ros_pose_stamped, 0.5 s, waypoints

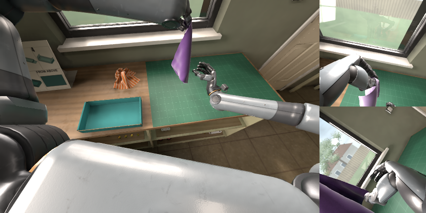R 618 -114 1012, 46 88 12, 88 -47 0, 44, tips 17 16 124, 26 76 125, 6 77 124, -15 77 121. L 622 -7 1220, 36 -56 -74, -74 -66 14, 0, tips 15 -38 124, 24 -50 125, 6 -50 124, -13 -47 121. Base. Head 10 60. Camera 116 11 1415, 49 9 -87, 17 -98 0
right_pose: {position: {x: 0.6179, y: -0.1138, z: 1.0124}, orientation: {x: -0.567, y: -0.343, z: -0.642, w: 0.387}}
right_gripper: {position: 0.0435}
right_thumb: {thumb_x: 0.0167, thumb_y: 0.0164, thumb_z: 0.1238}
right_index: {index_x: 0.0262, index_y: 0.0763, index_z: 0.1248}
right_middle: {middle_x: 0.0056, middle_y: 0.0766, middle_z: 0.1242}
right_ring: {ring_x: -0.0153, ring_y: 0.0771, ring_z: 0.1210}
left_pose: {position: {x: 0.6221, y: -0.0070, z: 1.2205}, orientation: {x: 0.862, y: -0.357, z: 0.296, w: 0.204}}
left_gripper: {position: 0.0000}
left_thumb: {thumb_x: 0.0152, thumb_y: -0.0382, thumb_z: 0.1241}
left_index: {index_x: 0.0237, index_y: -0.0495, index_z: 0.1246}
left_middle: {middle_x: 0.0056, middle_y: -0.0497, middle_z: 0.1242}
left_ring: {ring_x: -0.0126, ring_y: -0.0472, ring_z: 0.1209}
base: {forward: 0.0000, left: 0.0000, turn_left: 0.000}
head: {pan: 0.175, tilt: 1.048}

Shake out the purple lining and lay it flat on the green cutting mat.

right_pose: {position: {x: 0.6330, y: -0.0901, z: 1.0141}, orientation: {x: -0.567, y: -0.343, z: -0.642, w: 0.387}}
right_gripper: {position: 0.0326}
right_thumb: {thumb_x: 0.0178, thumb_y: 0.0263, thumb_z: 0.1223}
right_index: {index_x: 0.0260, index_y: 0.0701, index_z: 0.1243}
right_middle: {middle_x: 0.0056, middle_y: 0.0739, middle_z: 0.1241}
right_ring: {ring_x: -0.0150, ring_y: 0.0733, ring_z: 0.1210}
left_thumb: {thumb_x: 0.0181, thumb_y: -0.0556, thumb_z: 0.1181}
left_index: {index_x: 0.0228, index_y: -0.0399, index_z: 0.1208}
left_middle: {middle_x: 0.0056, middle_y: -0.0466, middle_z: 0.1229}
left_ring: {ring_x: -0.0122, ring_y: -0.0472, ring_z: 0.1209}
base: {forward: 0.0001, left: 0.0000, turn_left: 0.000}
head: {pan: 0.172, tilt: 1.046}
